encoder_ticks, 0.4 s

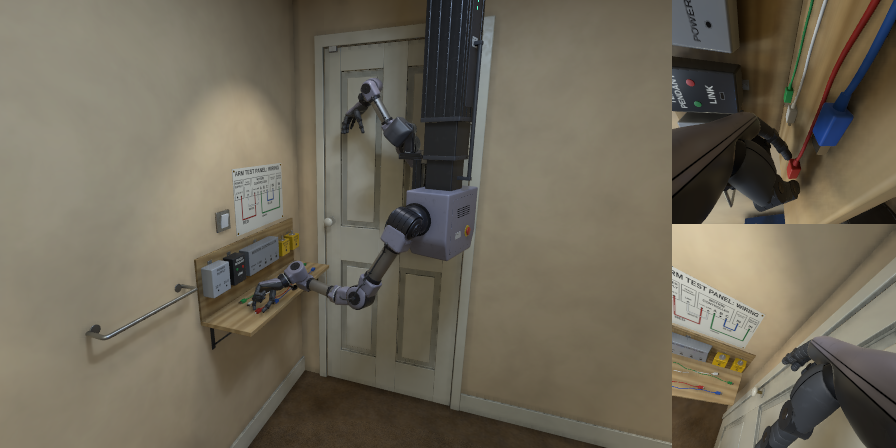R joints 139 -17 14 4 -115 19, 514 -74 1561, 0 0 -100, 100 0 0, 96, tips 15 -12 123, 26 105 124, 5 106 125, -16 106 122, -40 102 103. L joints 20 11 73 -50 -69 21, 544 514 839, -23 71 -67, -88 -44 -16, 15, tips 15 -25 124, 22 -67 126, 5 -43 75, -11 -40 66, -27 -38 60. Torso joints 565. Base. Camera -590 1329 1532, 64 -73 -24, -76 -65 0
3625,1852,2208,2091,738,2259,96,15,-12,123,26,105,124,5,106,125,-16,106,122,-40,102,103,2279,2169,2878,1477,1268,2285,15,15,-25,124,22,-67,126,5,-43,75,-11,-40,66,-27,-38,60,565,0,0,2048

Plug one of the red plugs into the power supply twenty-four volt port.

3625,1852,2208,2091,738,2259,96,15,-12,123,26,105,124,5,106,125,-16,106,122,-40,102,103,2279,2169,2878,1478,1269,2285,9,15,-29,124,22,-62,126,5,-43,75,-11,-40,66,-27,-38,60,565,0,0,2048
